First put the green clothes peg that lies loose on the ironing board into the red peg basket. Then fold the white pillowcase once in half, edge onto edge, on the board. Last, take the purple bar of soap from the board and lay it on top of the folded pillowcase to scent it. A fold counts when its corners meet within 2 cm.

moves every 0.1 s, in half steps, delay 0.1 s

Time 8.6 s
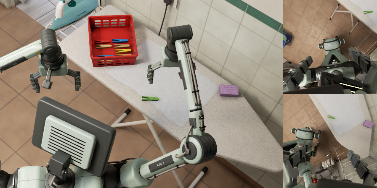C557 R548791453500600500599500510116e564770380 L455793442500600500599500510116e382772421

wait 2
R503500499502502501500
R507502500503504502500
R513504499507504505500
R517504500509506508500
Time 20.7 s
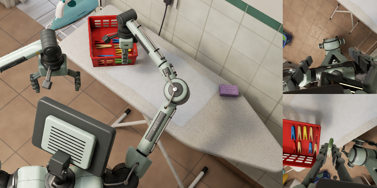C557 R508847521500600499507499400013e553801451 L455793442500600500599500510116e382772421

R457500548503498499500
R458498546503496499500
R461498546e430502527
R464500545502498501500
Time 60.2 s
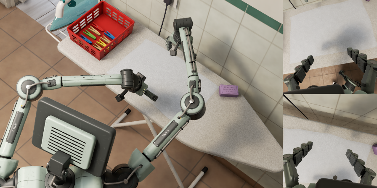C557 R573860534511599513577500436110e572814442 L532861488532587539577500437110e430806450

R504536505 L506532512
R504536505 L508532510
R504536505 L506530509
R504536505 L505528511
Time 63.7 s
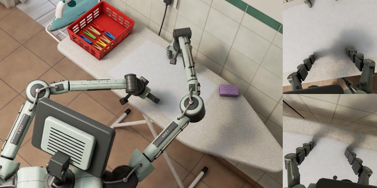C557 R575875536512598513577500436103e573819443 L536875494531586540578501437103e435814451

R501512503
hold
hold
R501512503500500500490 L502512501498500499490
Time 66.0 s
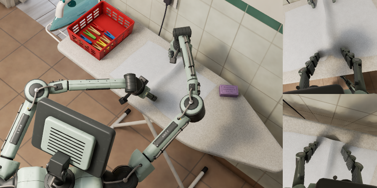C557 R574874536512598514577500436079e573819443 L535873493531586540577501437075e434813451

hold
R502514501
R502512501 L501512498
hold
hold
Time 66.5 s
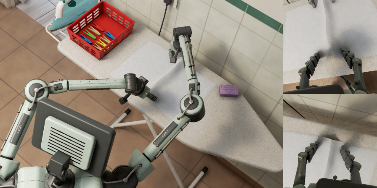C557 R574873536511598513577500436075e573819443 L535873493531586540577501437074e434813451

R500512500500500500490 L501512498497500501490
R500510500500500500490 L501512498496500499490
R502510501499500502490 L501512498496500499490
hold
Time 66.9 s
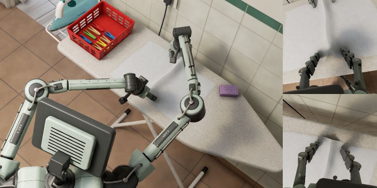C557 R574873536511598513577500436075e573819443 L535873493531586540577501437074e434813451

R500510500 L502510497
R499512502500500500490 L504512498497500501490
R501512503500500500490 L504514498497502498490
R502510501501500503490 L501514498
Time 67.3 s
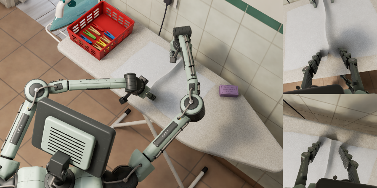C557 R574873536512598513577499436065e573819443 L535872493531586540577501437056e433812451

R500510500499500502490 L504514498496500499497
R499512502499500502497 L504512498
hold
L503512495
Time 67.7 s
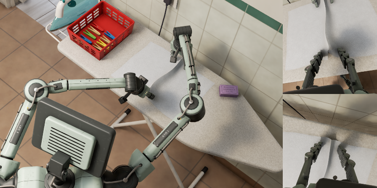C557 R574873536511598513577500436055e573818443 L535872493531586540578502437053e434812451

R499510502
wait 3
R499510502500500500490 L503512495497502498490
R499510502500500500490 L503512495497502498490
R499510502501500503490 L503510495496500499490
hold
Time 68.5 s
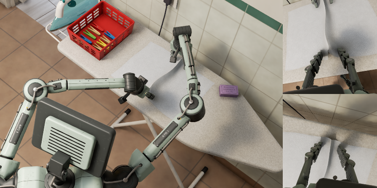C557 R574872536512598513577499436054e573818443 L535872493532586540577501436053e433812451

R499508502500498500490 L505512496496500499490
R499510502500498500490 L505512496497500498490
hold
hold
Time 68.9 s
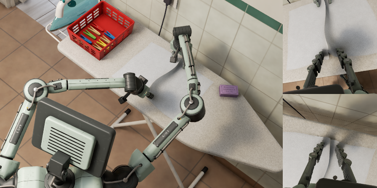C557 R574872536512598513577499437035e573818443 L535872493531586540578501437044e433812451

R501510503501500503497
L506510495
hold
R499508502
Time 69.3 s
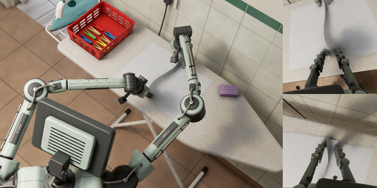C557 R574872536511598513577500437032e573818443 L535872493531586540578501437034e433812451

hold
L505510496497502501500
hold
hold
hold
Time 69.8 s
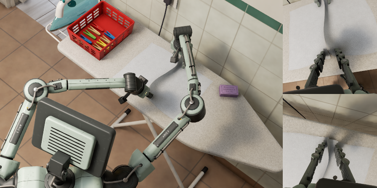C557 R574872536511598513577500437032e573818443 L535872493531586540577502437034e433812451

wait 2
R499508502500500500490 L502510497497500498490
R499508502500500500490 L502510497497500498490
R499506502499500502490 L503508495497500501490
hold
R499506502502500501490 L505508496498502499490
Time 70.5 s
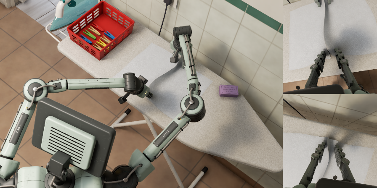C557 R574872536511599513577499437025e573818443 L535872493531586540577501437024e433812451

R499506502502502501494
L501508498498500499497
R501504503500500500500 L501506498
L501506498497500501500
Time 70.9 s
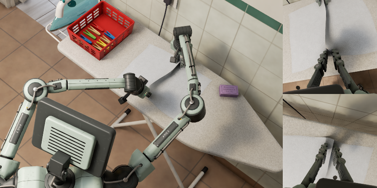C557 R574872536511598513577500436016e573818443 L535872493532586540577501436016e433812451

hold
L501508498
R500506500
hold
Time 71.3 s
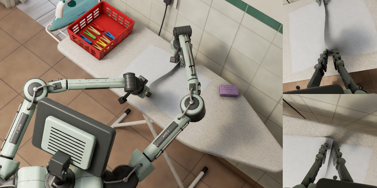C557 R574872536511598513577500436016e573818443 L535872493532586539577501436015e433812451

R502504501
L501506498
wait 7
R500506500 L501508498
hold
L501506498
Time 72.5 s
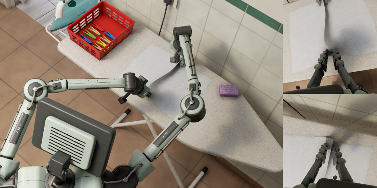C557 R574872536511598514577500436016e573818443 L535872493532586539577501436015e433812451

R502504501
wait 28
R500506500500500500492 L501508498498500499492
R500504500500500500492 L501506498498500499492
R502504501500500500492 L501506498499500502492
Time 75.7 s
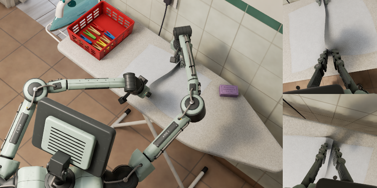C557 R574872536511598513577500436016e573818443 L535872493532586539577500436015e432812451

hold
R500504500500500500493
R499502502500500500495 L499508497497500501494
L499508497497500501495
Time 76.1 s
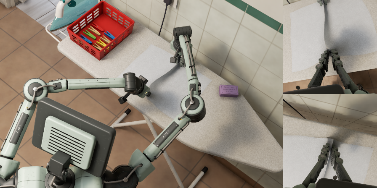C557 R574873536511598513577500436006e574819443 L535872493532586539577501436010e433812451

L499508497497500501495
R502504501 L499508497500500500495
hold
L499510497497500501500
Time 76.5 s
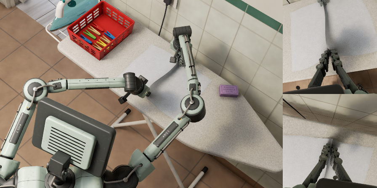C557 R574873536511598514577500436004e573819443 L535871493532586540577501437007e433811451

hold
L499508497
hold
R500504500
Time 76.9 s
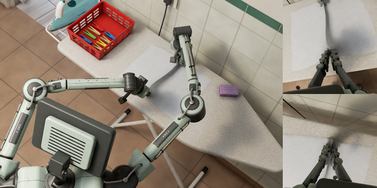C557 R574873536511598513577500436005e573819443 L535871492532586540577500437007e432811451

hold
hold
hold
hold
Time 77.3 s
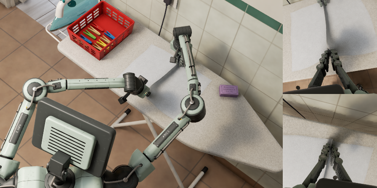C557 R574872535511598513577500436003e573819443 L535871492532586539577500437007e432811451

R501504503
hold
hold
hold
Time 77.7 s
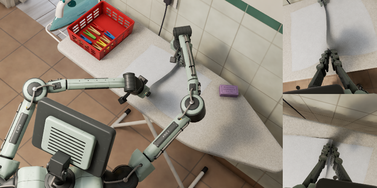C557 R574873536511598513577500436004e573819443 L535871492532586539577500437007e432811451

hold
hold
hold
hold
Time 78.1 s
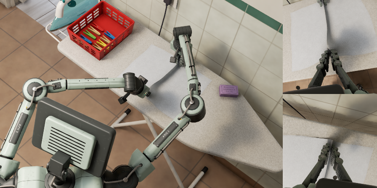C557 R574873536511598513577500436004e573819443 L535871492532586539577500437007e432811451

hold
hold
hold
hold
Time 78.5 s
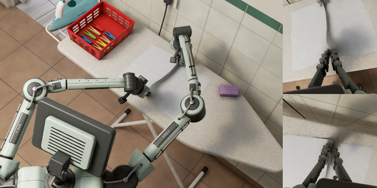C557 R574873536511598513577500436003e573819443 L535871492532586539577500437007e432811451

hold
hold
hold
hold
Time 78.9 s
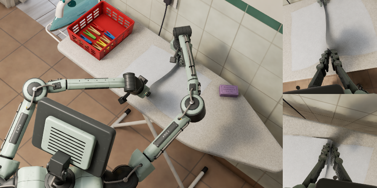C557 R574872536511598513577500436004e573819443 L535871492532586539577500437007e432811451

hold
hold
hold
hold
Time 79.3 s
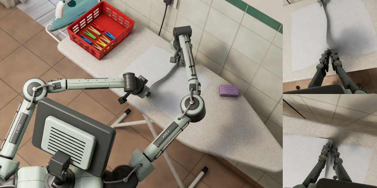C557 R574872536511598513577500436003e573819443 L535871492532586539577500437007e432811451

hold
hold
hold
hold
